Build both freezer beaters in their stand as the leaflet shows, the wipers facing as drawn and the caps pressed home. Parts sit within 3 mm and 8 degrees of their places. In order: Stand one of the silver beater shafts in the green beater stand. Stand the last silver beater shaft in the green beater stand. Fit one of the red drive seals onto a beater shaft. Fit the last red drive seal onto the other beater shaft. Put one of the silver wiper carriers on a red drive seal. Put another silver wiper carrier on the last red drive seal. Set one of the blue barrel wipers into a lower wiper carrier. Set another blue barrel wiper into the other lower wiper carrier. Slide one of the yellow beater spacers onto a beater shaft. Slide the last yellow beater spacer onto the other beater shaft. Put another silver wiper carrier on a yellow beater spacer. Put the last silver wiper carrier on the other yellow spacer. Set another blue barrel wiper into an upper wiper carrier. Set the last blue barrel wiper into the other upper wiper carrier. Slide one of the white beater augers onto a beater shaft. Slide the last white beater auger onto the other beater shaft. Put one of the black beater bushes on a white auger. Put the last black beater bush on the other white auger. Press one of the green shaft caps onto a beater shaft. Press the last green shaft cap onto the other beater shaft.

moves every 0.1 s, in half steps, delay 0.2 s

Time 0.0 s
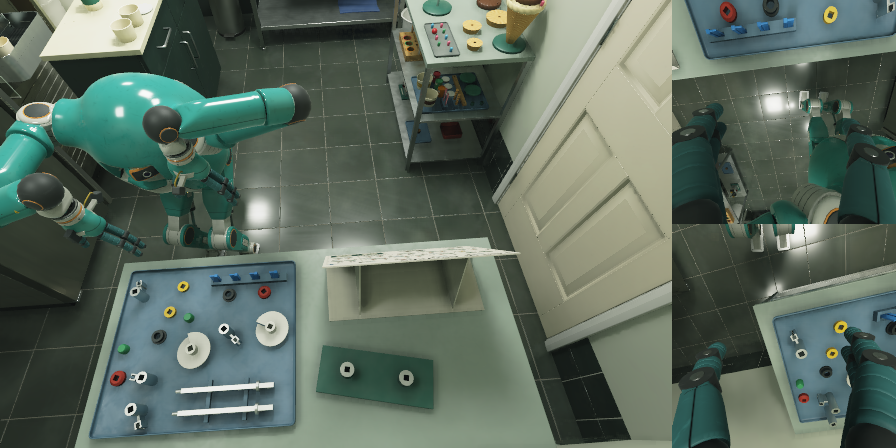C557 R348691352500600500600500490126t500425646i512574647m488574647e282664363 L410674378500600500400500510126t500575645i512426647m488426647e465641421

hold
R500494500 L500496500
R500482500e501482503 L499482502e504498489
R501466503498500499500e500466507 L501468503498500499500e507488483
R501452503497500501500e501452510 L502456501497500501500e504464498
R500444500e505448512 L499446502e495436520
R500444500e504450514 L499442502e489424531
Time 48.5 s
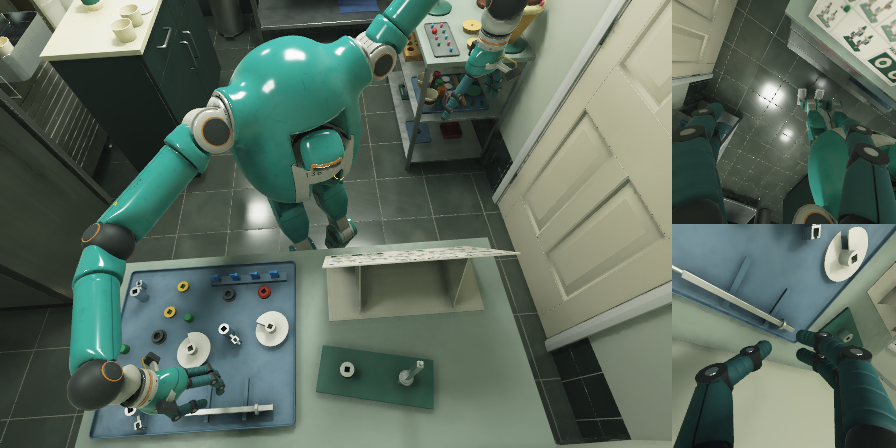C557 R426694267538592502563472572026t500478645i512521646m488521646e376654334 L573643423500600500417500444126t500575645i512426647m488426647e569589498

R496516493492470514500
R498516493492470514500
R498516493492470514500
R497516495492472514500
R497514495494476513500
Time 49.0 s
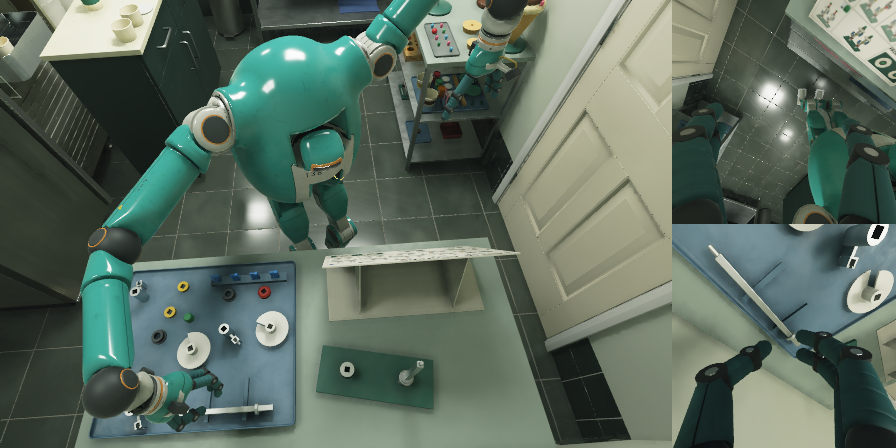C557 R424698265525597502543488590026t500478645i512521646m488521646e381654331 L573643423500600500417500444126t500575645i512426647m488426647e569589498

R499510496495480509500
R499506496496486505500
hold
R500502500499498502500
hold
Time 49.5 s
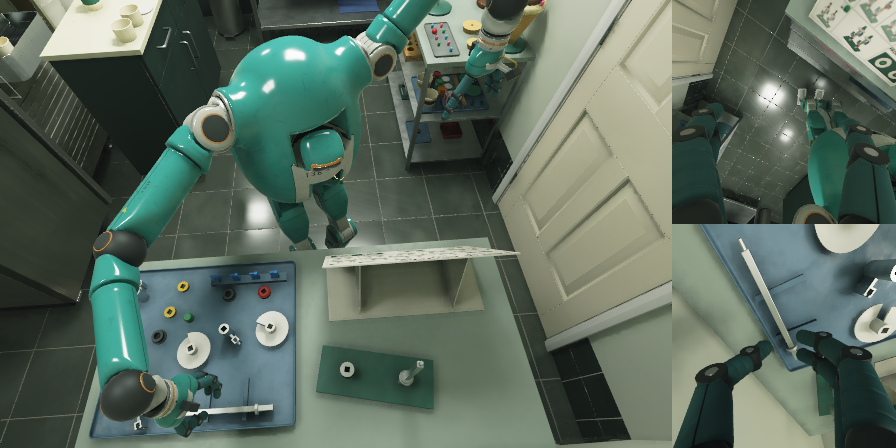C557 R423701264516599501526495596026t500478645i512521646m488521646e383654330 L573643423500600500417500444126t500575645i512426647m488426647e569589498

R500500500
hold
R500502500499498502500
R501504498499494504500
R501508496499488504500
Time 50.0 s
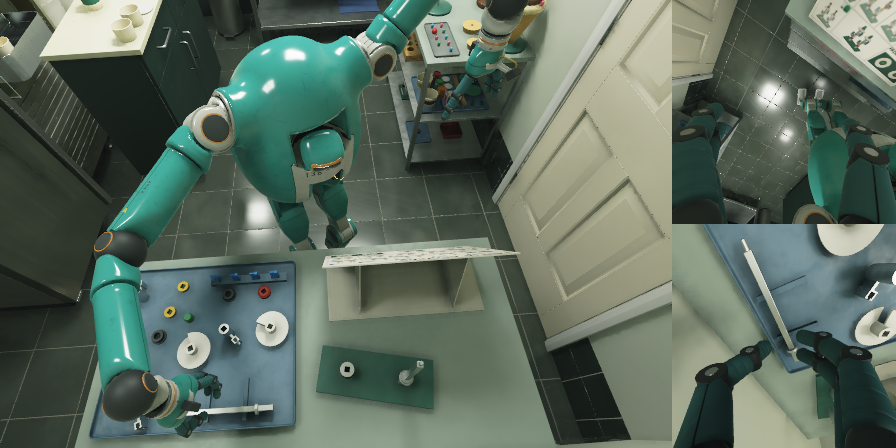C557 R423702264515599501525496597026t500478645i512521646m488521646e383654330 L573643423500600500417500444126t500575645i512426647m488426647e569589498

R499510496498486506500
R499514498498482508500
R501514498497480510500
R499514496499480510500
R499514496499482510500
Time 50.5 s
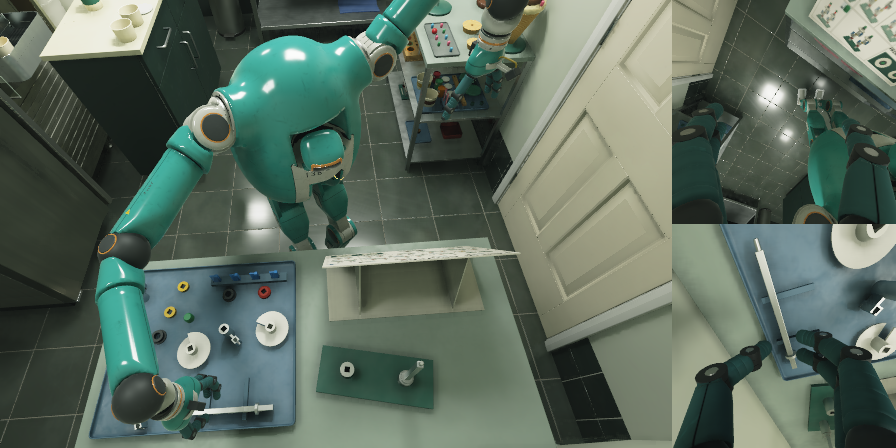C557 R423705263508600501511498599026t500478645i512521646m488521646e385655329 L573643423500600500417500444126t500575645i512426647m488426647e569589498

R499512496498482508500
R501512498498484508500
R501510498498488506500
R502506499499492504500
R501502498499496502500
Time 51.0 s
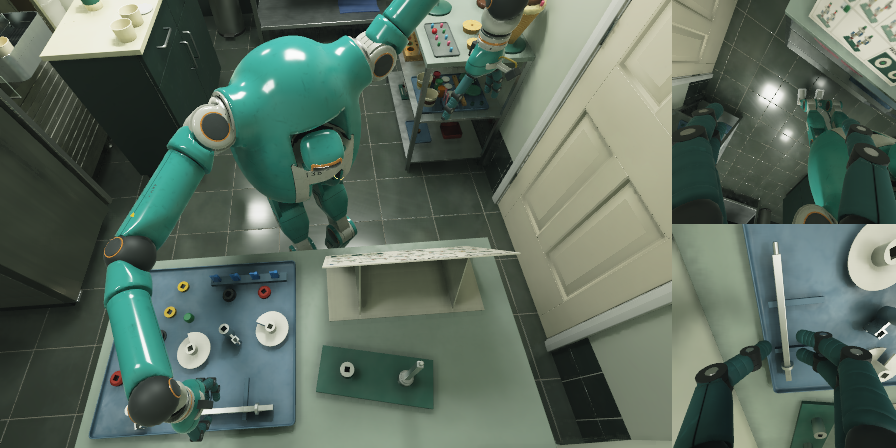C557 R423708262501600500495500600026t500478645i512521646m488521646e388656328 L573643423500600500417500444126t500575645i512426647m488426647e569589498

hold
hold
R500500500
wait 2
R500508500
R500518500
R500528500
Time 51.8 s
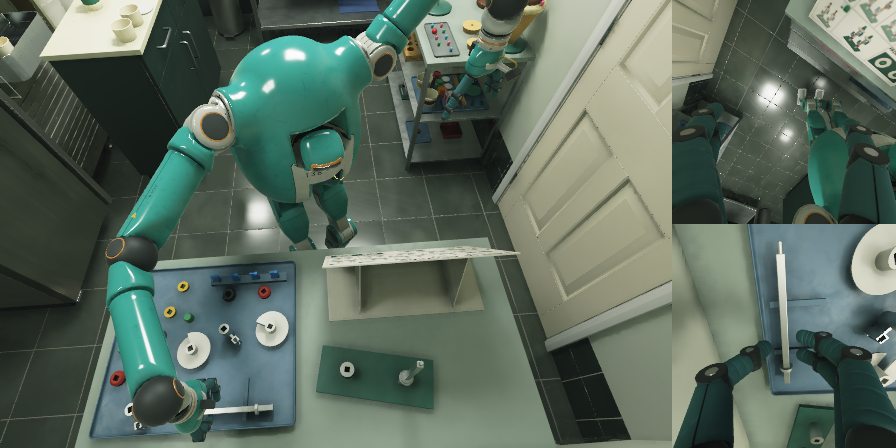C557 R423709262500600500493500600026t500478645i512521646m488521646e389656328 L573643423500600500417500444126t500575645i512426647m488426647e569589498

R498534501
R499542502
R501546498
R501544498e508512502
R500538500
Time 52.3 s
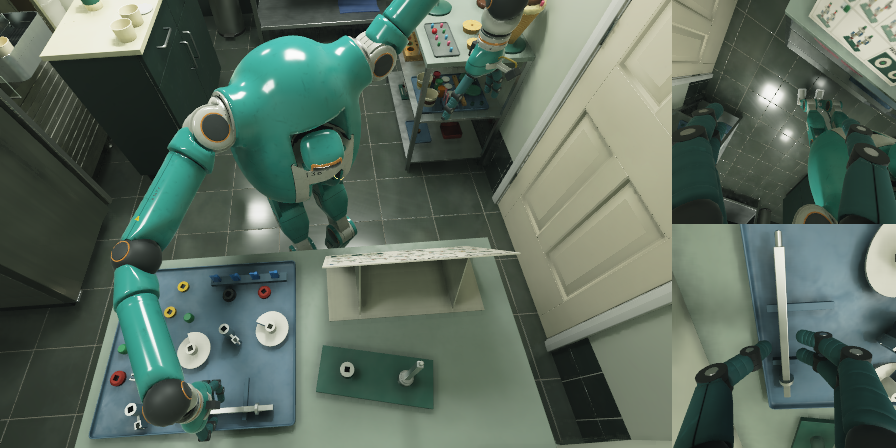C557 R423719262500600500493500600026t500478645i512521646m488521646e389660328 L573643423500600500417500444126t500575645i512426647m488426647e569589498

R500528500
R499524502
R501510498
hold
R500500500
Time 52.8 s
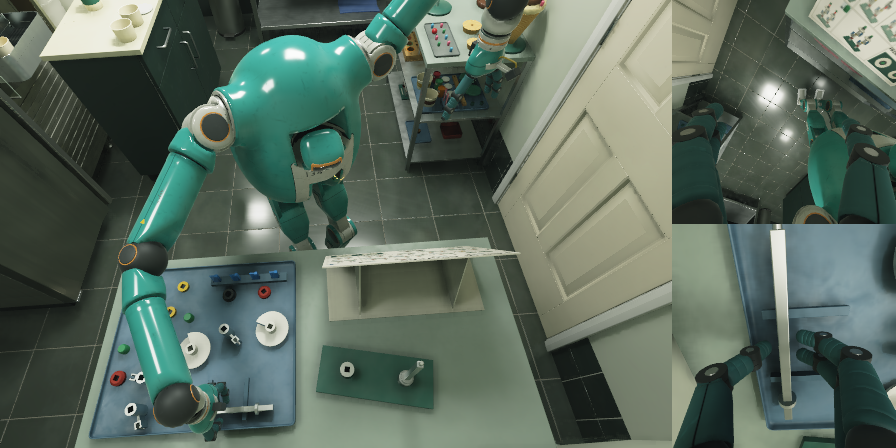C557 R423726261500600500493500600026t500478645i512521646m488521646e391663329 L573643423500600500417500444126t500575645i512426647m488426647e569588498

hold
Rt500504500i500497500m500497500
Ri500496500m500496500
Rt500504500
Rt500504500i500496500m500496500
Rt500504500i500496500m500496500
Rt500504500i500496500
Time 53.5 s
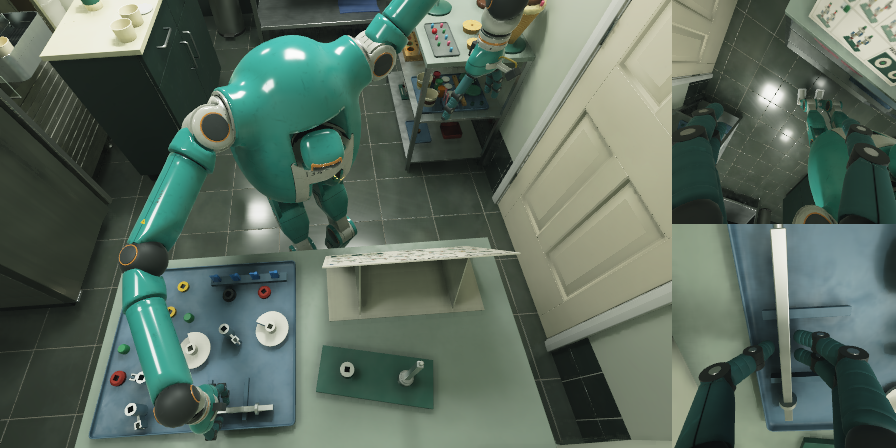C557 R423726261500600500493500600019t500482645i512518646m488518646e391663329 L573643423500600500417500444126t500575645i512426647m488426647e569588498

Rt500504500i500496500m500496500
Rt500504500i500496500m500496500
Rt500504500i500501500
Rt500505498i500496499m500497499
Rt500516492i500487495m500488495
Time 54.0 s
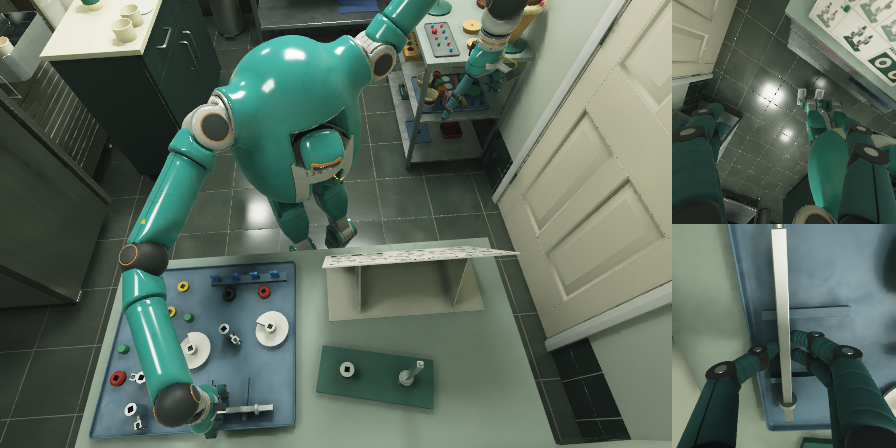C557 R423726262500600500493500600009t500487646i512514646m488513647e391663329 L573643423500600500417500444126t500575645i512426647m488426647e569588498

Rt500526485i500478490m500480490
Rt500528483i500477489m500477489
Ri500477489m500477489
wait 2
R502482501
R502464501
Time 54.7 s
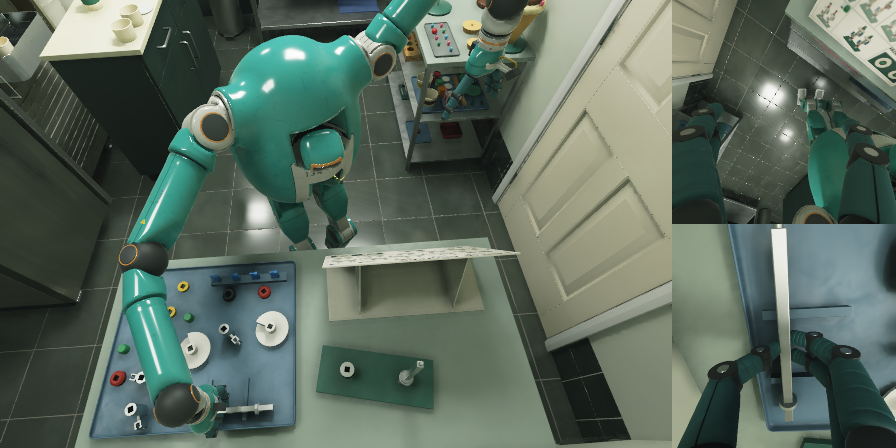C557 R423726261500600500493500600006t500489644i512512646m488512646e391663329 L573643423500600500417500444126t500575645i512426647m488426647e569588498

R502444501
R500432500
R499438502501508496500
R499452504503518490500
R498466506504526487500
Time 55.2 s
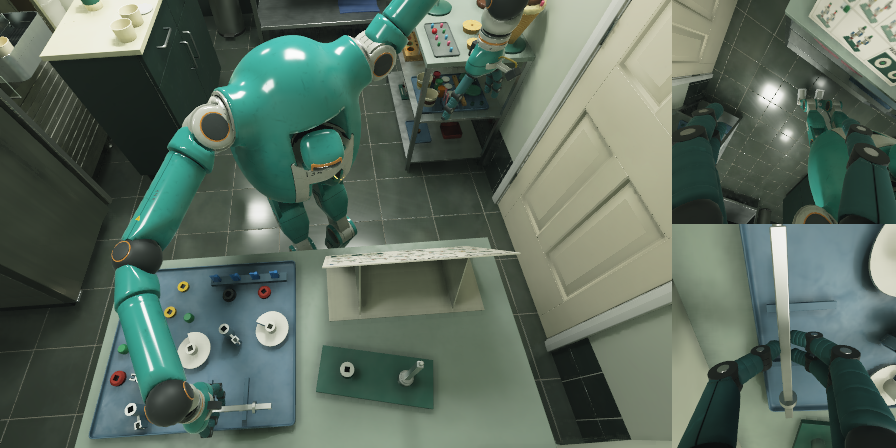C557 R423714262500600500494500600005t500489644i512512646m488512646e389657328 L573643423500600500417500444126t500575645i512426647m488426647e569588498

R498472506502532486500
R500476508502532486500
R500478508505532485500
R500478506507532485500
R502478507507530485500
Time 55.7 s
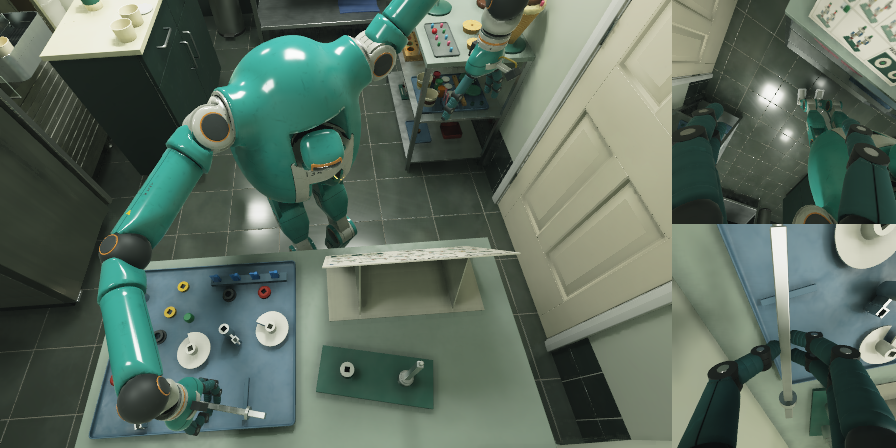C557 R423706263512599501520497598005t500489644i512512646m488512646e383655330 L573643423500600500417500444126t500575645i512426647m488426647e569588498

R504478507507530483500
R503478505507532483500
R505480506508530486500
R505480506508530486500
R506482508511530484500
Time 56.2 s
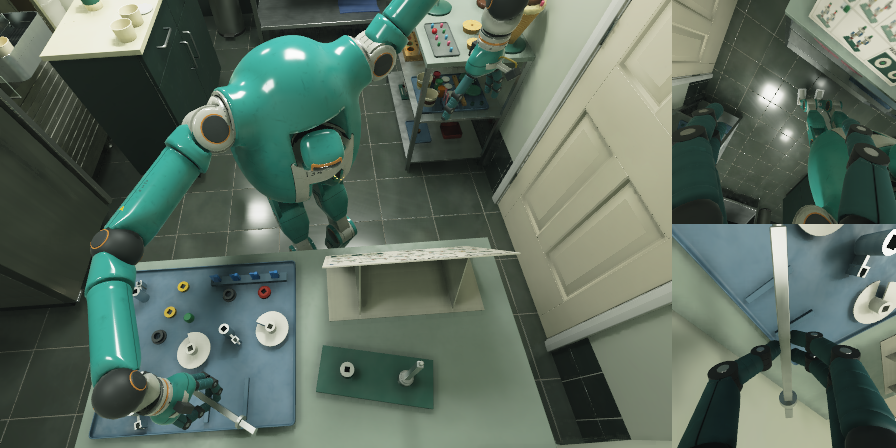C557 R424700265527596501547486587005t500489644i512512646m488512646e379655332 L573643423500600500417500444126t500575645i512426647m488426647e569588498

R506480508511530484500
R508482507511530484500e483494507
R508482507513528485500
R508482509513528485500
R508480509513528485500
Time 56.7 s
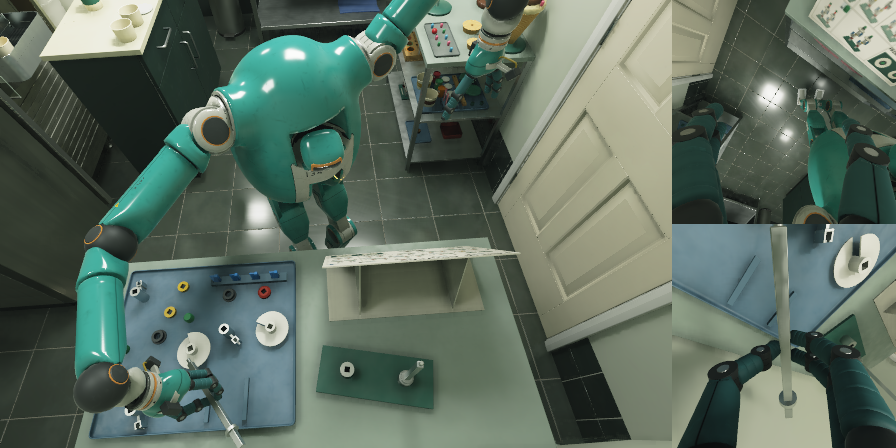C557 R427695267540591501567470568005t500489644i512512646m488512646e375654335 L573643423500600500417500444126t500575645i512426647m488426647e569588498

R508484509515528486500
R510484507515528484500
R510484507515528484500
R508486507515526486500
R510486507517526486500
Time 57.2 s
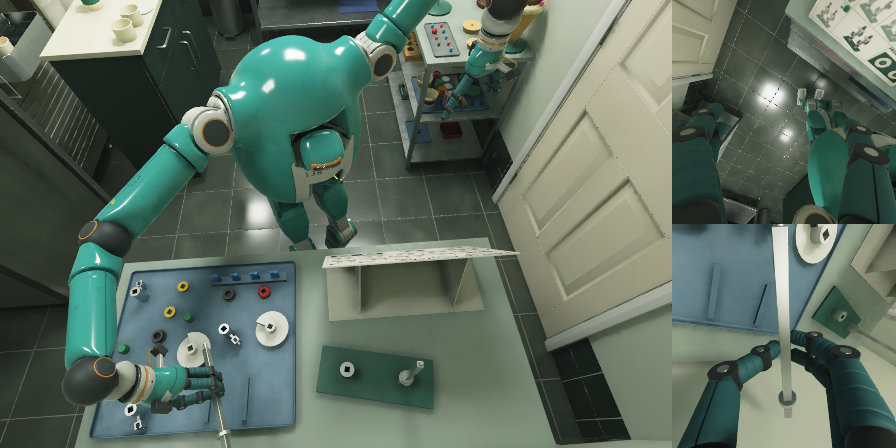C557 R430691269554584501576451543005t500489644i512512646m488512646e371655337 L573643423500600500417500444126t500575645i512426647m488426647e569588498

R514486510519526485500
R514486510520526483500
R514486508518524482500
R514488508519524485500
R515488507519524485500
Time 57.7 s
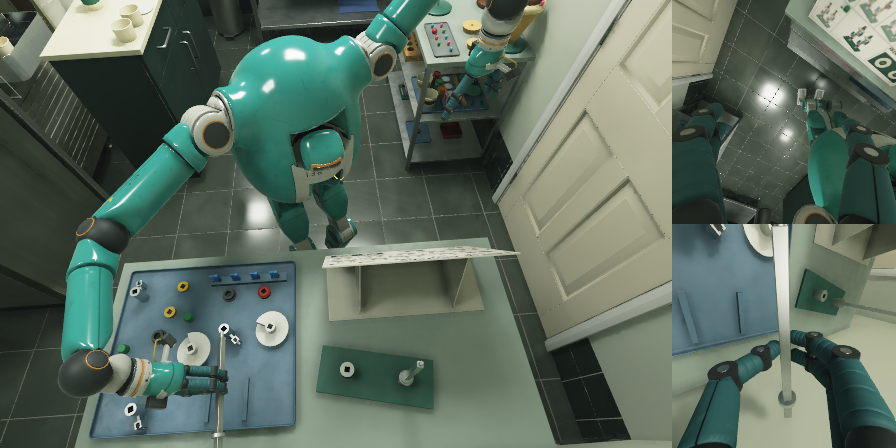C557 R433687271565576500575436514005t500489644i512512646m488512646e368657340 L573643423500600500417500444126t500575645i512426647m488426647e569588498

R517488507519524485500
R516488509522522484500
R518488510522520484500
R518490510522520484500
R519490508524522484500e491504510
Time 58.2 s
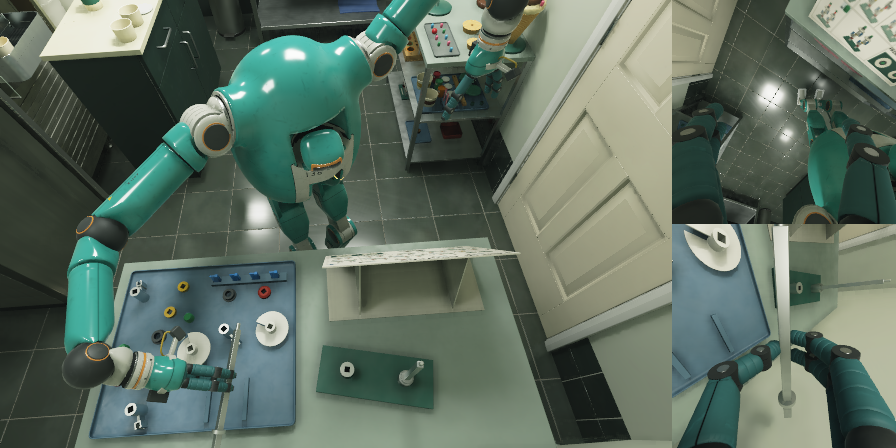C557 R438684273575566498565425484005t500489644i512512646m488512646e366660343 L573643423500600500417500444126t500575645i512426647m488426647e569588498

R519490508524520484500t500526485i500476488m500477488
R520492508524518484500
R522494509524518482500
R524492509524518482500
R522492509525518485500
